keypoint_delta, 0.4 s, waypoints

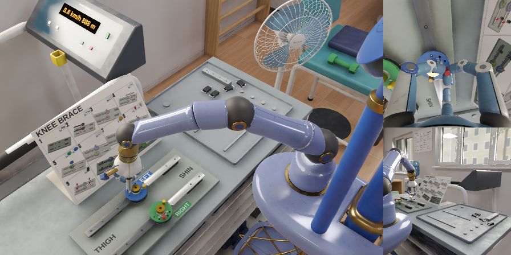R -209 1062 759, -12 99 3, -21 -6 98, 8, tips 0 -12 132, 10 5 132, -10 6 132. Base. Camera 1138, 1 72 69, 100 -1 0

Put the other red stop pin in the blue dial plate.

R499504497496500507500501492t500504497i496498497m505497496 B500500500
